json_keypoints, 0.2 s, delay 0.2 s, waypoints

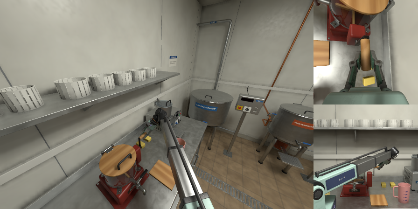R 498 683 247, -57 35 -74, 0 91 42, 23. Base. Camera 30 223 832, 74 52 -43, 58 -82 0
{"arm": {"points": [566.8, 640.7, 335.8, 497.9, 663.1, 237.8, 498.0, 702.0, 256.0]}, "base": [0.0, 0.0, 0.000]}

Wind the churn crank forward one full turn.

{"arm": {"points": [565.3, 616.7, 334.1, 497.8, 641.1, 235.8, 497.9, 677.3, 252.9]}, "base": [-0.7, 0.0, 0.000]}
